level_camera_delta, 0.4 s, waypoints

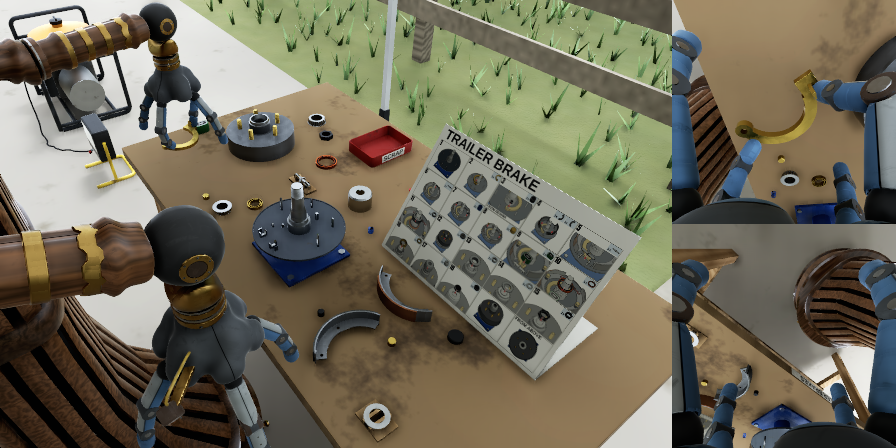R -153 639 370, 0 100 0, -59 0 81, 195, tips 0 -110 179, 109 0 179, 0 109 179, -109 0 179. L -396 696 1146, 0 100 0, 29 0 96, 90, tips 0 54 178, 116 0 177, 0 -55 178, -116 0 177. Base. Camera 797, 0 66 75, 100 0 0

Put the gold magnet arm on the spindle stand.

R500500500 L542433453499449500486t500479493i501500500m500533488r500500500 B500500500
